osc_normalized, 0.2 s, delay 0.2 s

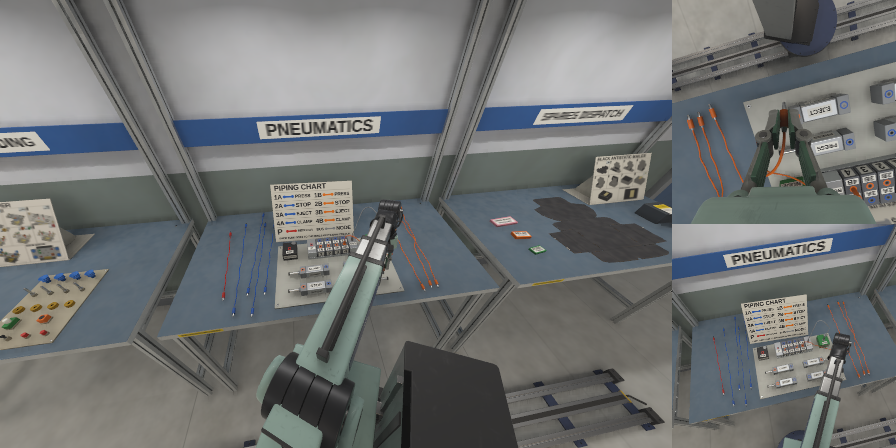R -54 -510 159, -8 31 -95, 98 20 -1, 10. Base. Camera -23 88 852, 20 -74 -65, -96 -27 0

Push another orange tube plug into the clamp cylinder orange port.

[0.341, 0.013, 0.022, -0.214, -0.001, -0.208, 1.00, 0.000, 0.000, 0.000]
